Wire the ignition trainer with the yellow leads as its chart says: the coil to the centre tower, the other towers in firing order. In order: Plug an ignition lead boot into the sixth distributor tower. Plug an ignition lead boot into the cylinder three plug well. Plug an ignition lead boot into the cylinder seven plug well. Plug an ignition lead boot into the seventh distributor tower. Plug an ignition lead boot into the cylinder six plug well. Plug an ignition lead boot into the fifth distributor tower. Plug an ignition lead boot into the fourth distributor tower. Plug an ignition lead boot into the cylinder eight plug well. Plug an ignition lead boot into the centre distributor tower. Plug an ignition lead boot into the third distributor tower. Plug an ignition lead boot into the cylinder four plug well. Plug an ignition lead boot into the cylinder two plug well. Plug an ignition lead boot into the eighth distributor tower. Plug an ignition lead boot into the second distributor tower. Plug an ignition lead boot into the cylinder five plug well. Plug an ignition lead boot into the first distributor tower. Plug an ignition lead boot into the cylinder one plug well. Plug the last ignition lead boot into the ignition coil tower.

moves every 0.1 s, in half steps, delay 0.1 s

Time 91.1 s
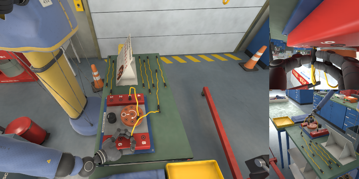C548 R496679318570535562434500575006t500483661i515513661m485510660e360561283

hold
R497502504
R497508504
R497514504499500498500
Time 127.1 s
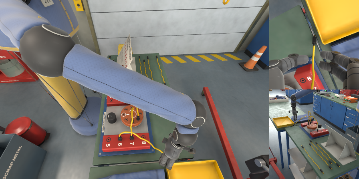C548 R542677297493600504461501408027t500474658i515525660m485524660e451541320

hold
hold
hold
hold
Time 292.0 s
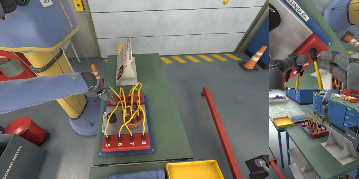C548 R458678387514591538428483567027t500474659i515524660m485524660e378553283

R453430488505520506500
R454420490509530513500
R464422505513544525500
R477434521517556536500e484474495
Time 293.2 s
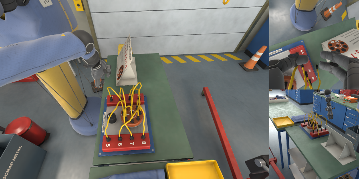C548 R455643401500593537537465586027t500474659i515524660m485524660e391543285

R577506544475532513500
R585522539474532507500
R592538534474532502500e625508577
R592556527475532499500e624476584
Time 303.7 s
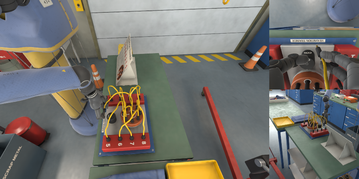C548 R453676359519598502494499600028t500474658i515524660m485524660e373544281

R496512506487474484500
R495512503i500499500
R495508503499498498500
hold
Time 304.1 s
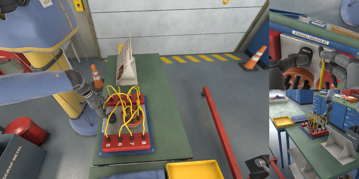C548 R453679360530595498473510596028t500474658i515525660m485524660e370546281

hold
hold
R496494506t500497501i500503501m500505501
R497492508t500489502i500514503m500515503
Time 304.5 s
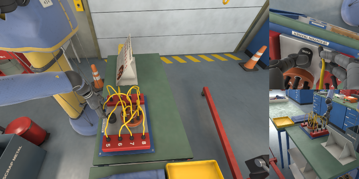C548 R452679360530595498473510596027t500474658i515524660m485524660e370546281

R497490511t500486508i500517508m500521510
R495492512t500487509i500516508m500521510
Ri500514509m500518509
Ri500512507m500511505
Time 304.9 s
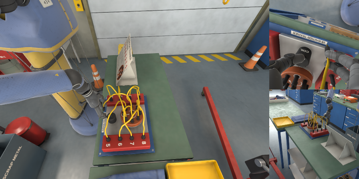C548 R452678361530595498473510596057t500461665i515540667m485542668e370546281

R499498503t500498502m500506503
Rt500498501i500503502m500500501
Rt500500499i500499501m500496500
Ri500497500m500494499
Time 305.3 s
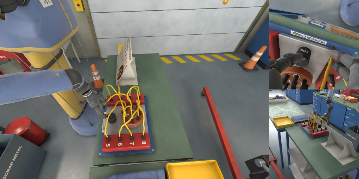C548 R452678361530595498473510596071t500457669i515550673m485552673e370546281

Rt500501499i500496499m500493498
Ri500496498m500492498
Ri500497498m500493497
Ri500497498m500494497
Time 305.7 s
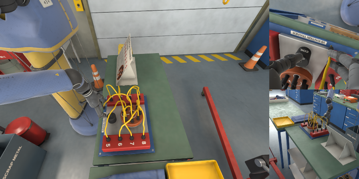C548 R452678361530595498473510596065t500458668i515544672m485546672e370546281

Rm500495498
Ri500499499m500496498
Rm500497499
hold
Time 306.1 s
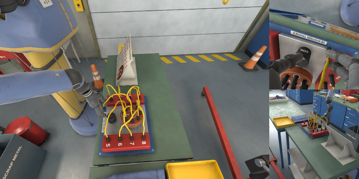C548 R452678361530595498473510596060t500458668i515540670m485541670e370546281

hold
R501488502i500502500
R504478500m500499500
R506470499i500502501
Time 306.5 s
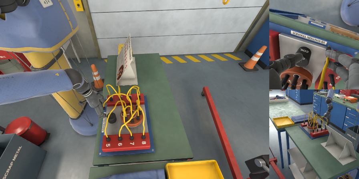C548 R452677361530595498473510596060t500458668i515540669m485540669e370545281

R508464498i500502501
R508462498
R508464498m500499500
R506468499m500500501
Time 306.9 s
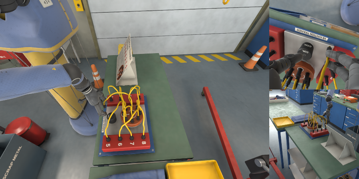C548 R454670360531595498472510596060t500458668i515541669m485540669e369543280

R506476499
R503486501
hold
Rm500500499
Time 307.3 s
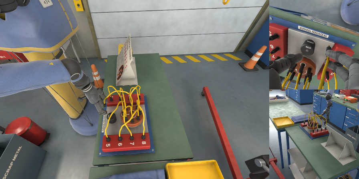C548 R455665359530595498472510596061t500458668i515541670m485541670e368541280

hold
R497496504499500498500
R496488500497506495500i500501501
R492478497494514492500
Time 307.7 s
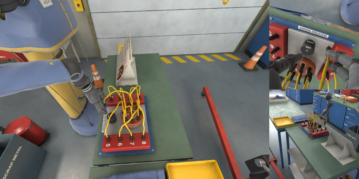C548 R455665360531595498473511596061t500458668i515541670m485541670e368541280

R487470493491522487500
R489468488488528486500
R497474481490530489500
R510486475495532494500e531492504
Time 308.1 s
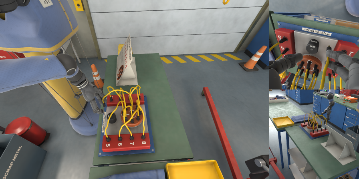C548 R453660357538592487489518598061t500458668i515541670m485542670e367541280

R517494471496534497500i500501500m500498500e545494508
R518496470497534499500e546498510
R518496470498534501500
R518496470498534501500i500501499
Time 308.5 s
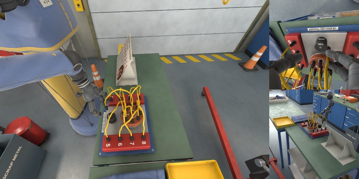C548 R456658350536590476514520597061t500458668i515541670m485541670e376540281

R513496477498528501500i500500499
R508496485498520501500m500501500
R504496494498510501500i500499500
hold
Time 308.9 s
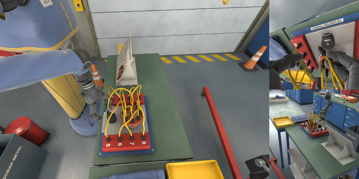C548 R459658344530590469534520592060t500458668i515542669m485540670e384540283

hold
hold
hold
R501502506510500502500
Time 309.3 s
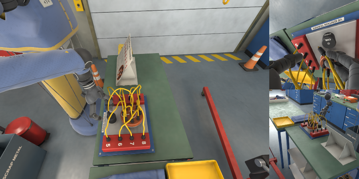C548 R460658344529590468535521591060t500458668i515541669m485541670e386540283

R501506511521500502500
R502508512532500501500
R503512514541500501500
R505508513536500500500
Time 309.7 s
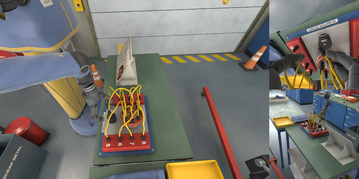C548 R460660346528594481535509593060t500458668i515541670m485541670e375540281

R504504512529500499500
hold
R500498504506498499500
hold
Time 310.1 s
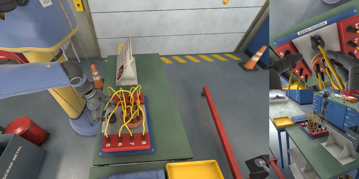C548 R461662348527596500535490593060t500458668i515541670m485541670e364539280

hold
hold
hold
hold
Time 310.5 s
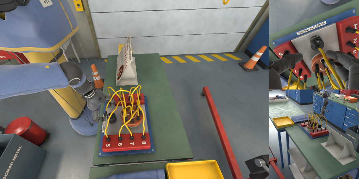C548 R461662348527596501535489593060t500458668i515541670m485541670e363539279

hold
hold
hold
hold
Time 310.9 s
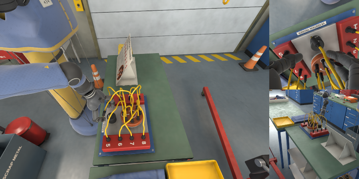C548 R461662348527596501535489593060t500458668i515541670m485541670e363539279

hold
hold
hold
hold
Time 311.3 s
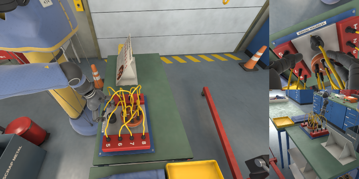C548 R461662348527596501534489593060t500458668i515541670m485541670e363539279

hold
hold
hold
hold
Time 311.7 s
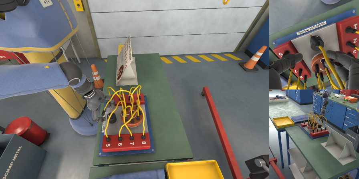C548 R461662348527596501534489593060t500458668i515541670m485541670e363539279

hold
hold
hold
hold
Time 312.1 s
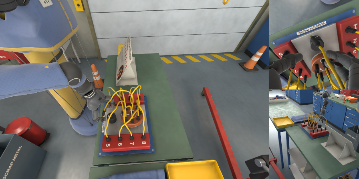C548 R461662348527596501534489593060t500458668i515541670m485541670e363539279

R491502509496482500500
R483506515490460503500
R479512520486442503500e505498502
R478518523483432502500
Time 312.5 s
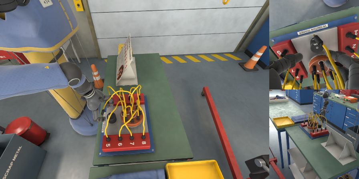C548 R460663349526596502520493598060t500458668i515541670m485541670e363539279

R481522519483432502500
R481528512484436504500
R488524508486446503500
R490518507490458503500
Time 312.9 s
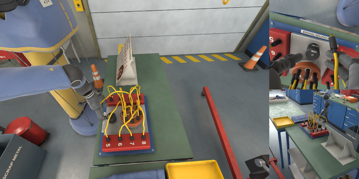C548 R455669353523597502469505595061t500458668i515541670m485541670e366540280

R494508505494478501500
hold
R497498504500500500500
hold
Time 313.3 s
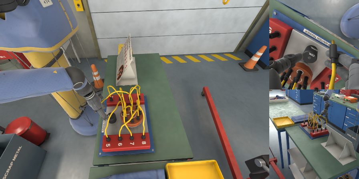C548 R454672353522598502451510587060t500458668i515541670m485541670e368542280

hold
R492498511501502502500
R484500522502506504500
R478502532502508508500
R475504535503508510500e526500502
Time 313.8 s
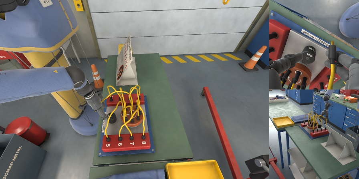C548 R453672355521598502453508588060t500458668i515541670m485541670e369542280

R474502533503510510500
R473498530503512510500
R473492518505512511500
R476484506505512511500
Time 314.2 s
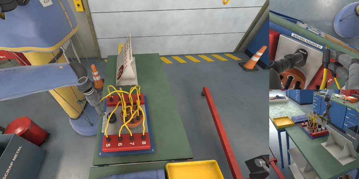C548 R447673362514599503460503591060t500458668i515541670m485541670e375543281

R480482501505512511500
R485486501503510510500
R492492502
hold
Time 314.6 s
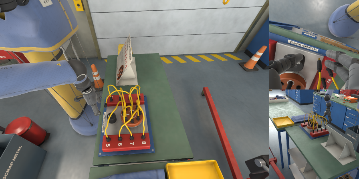C548 R443671363507600506468497595060t500458668i515541670m485541670e374542281

hold
hold
hold
hold
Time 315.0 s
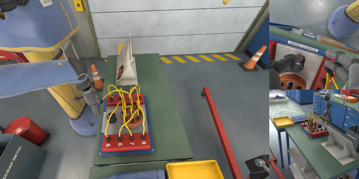C548 R442670363506600506468496595060t500458668i515541670m485541670e375541281

hold
hold
hold
hold
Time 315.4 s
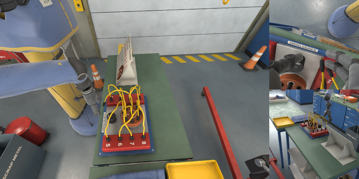C548 R442670363506600506468496595060t500458668i515541670m485541670e375541281

hold
hold
hold
hold
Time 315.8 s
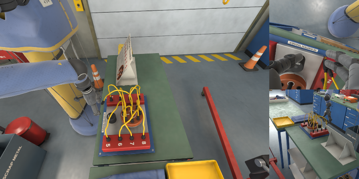C548 R442670363506600506468496595060t500458668i515541670m485541670e375541281

hold
hold
hold
hold
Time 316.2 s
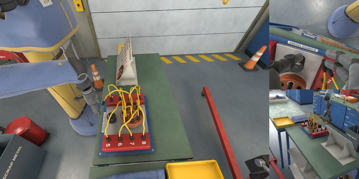C548 R442670363506600506468496595060t500458668i515541670m485541670e375541281

hold
hold
hold
hold
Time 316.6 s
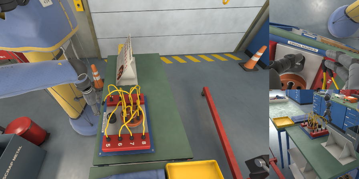C548 R442670363506600506468496595060t500458668i515541670m485541670e375541281

hold
hold
hold
hold
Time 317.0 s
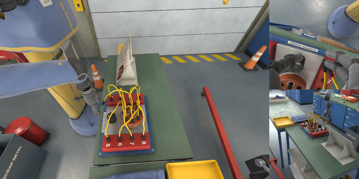C548 R442670363506600506468496595060t500458668i515541670m485541670e375541281

R497502513504502495500t500501499i500498497m500498497
R495506525509506491500t500507493i500490490m500490490
R493510535511508487500t500510494i500498500m500498500
R496512540513508486500t500510497i500495500m500494500
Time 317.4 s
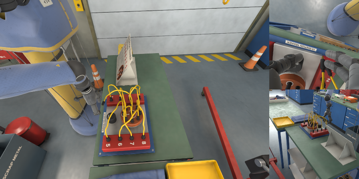C548 R442672365509599509470494595055t500460667i515537666m485538666e372542281

R501512538511506487500t500499499i500498496m500498496
R509510531508504489500t500502496i500498493m500498493
R521510523506502495500t500497496i500500495m500500495
R526508516t500499497i500498499m500498499
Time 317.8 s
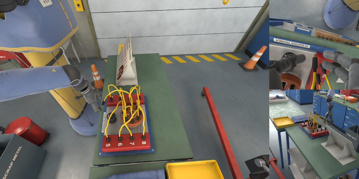C548 R443675373518597516474489596043t500466662i515532661m485532662e369545281

R524506512t500499499m500497500e521500502
R518502509t500502500
R509498504
Rt500502500
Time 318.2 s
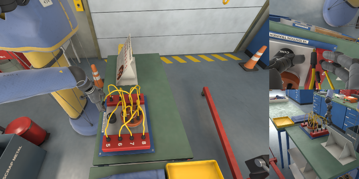C548 R449677375519597517474488596042t500466658i515531660m485531660e374546281

Rt500502500
R499498503
hold
hold
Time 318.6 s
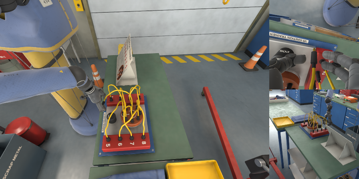C548 R449677375519597517474488596039t500468659i515530660m485530660e374546282

hold
R499498503
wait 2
Rt500504500i500496500m500495500
Ri500495500
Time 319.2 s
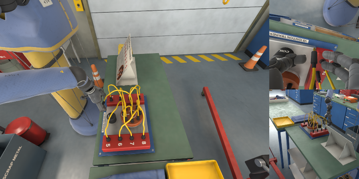C548 R449677375519597517474488596039t500469659i515530660m485530660e375546282

Rt500504500i500495500m500495500
Rt500503500i500495500m500495500
Ri500495500m500495500
Rt500503500i500495500m500495500
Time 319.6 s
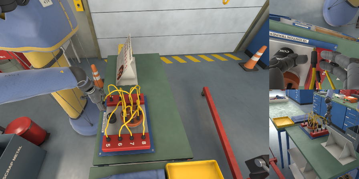C548 R449677375519597517474488596029t500473659i515525660m485525660e375546282

Rt500503500i500495500m500495500
Rt500504500i500495500m500495500
Rt500504500i500495500m500495500
Rt500504500i500495500m500495500
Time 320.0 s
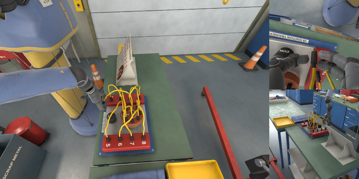C548 R449677375519597517474488596020t500476659i515519660m485519660e375546282

Rt500504500i500495500m500495500
Rt500504500i500495500m500495500
Rt500504500i500495500m500495500
Rt500500499i500499499m500499499
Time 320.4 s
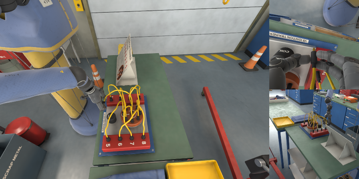C548 R449677375519597517474488596011t500480659i515514661m485514661e375546282

Rt500506496i500494496m500495497
Rt500513491i500489492m500490493
Rt500518489i500485491m500486492
hold
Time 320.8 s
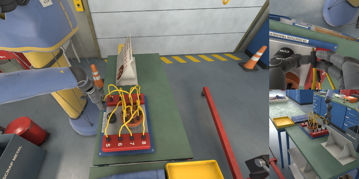C548 R449677375519597517474488596008t500482658i515513660m485512660e375546282

Rt500518490i500483491m500487493
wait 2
Ri500483490
hold
R498496501499500498500
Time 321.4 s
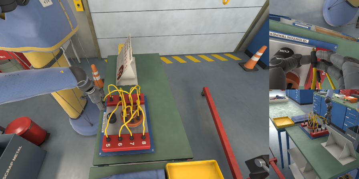C548 R449677375519597517474488596007t500482658i515514661m485511660e375546282

R504492494500502496500
R508486485502502490500
R514480470503502485500
R516474460504502482500
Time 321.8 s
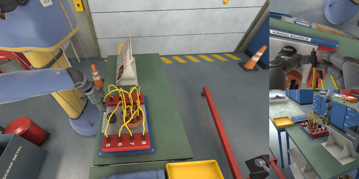C548 R451675372524595518475489596007t500482658i515514661m485511659e370545281

R519474459503502480500
R522478459502502479500
R525486462502502479500
R527492466503504480500
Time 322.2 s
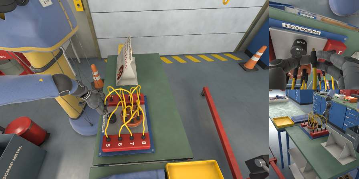C548 R456670363538591519474490596007t500482658i515514661m485511659e355542279

R528498467505504479500
R526502468504502478500
R520500474502502481500
R513500482503502487500i500482489
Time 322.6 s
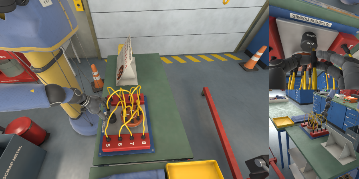C548 R463670355551584521475491596007t500483658i515514661m485510659e346540279

R506498495501502493500
R500498500
hold
hold
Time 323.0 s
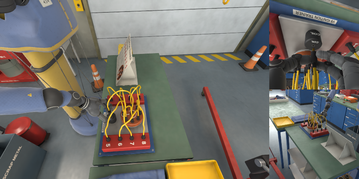C548 R464671353554581520476492597007t500482658i515514661m485510659e344540279

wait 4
R497496504
hold
Ri500481488m500488494
hold
R499500503
R501504502501500502500
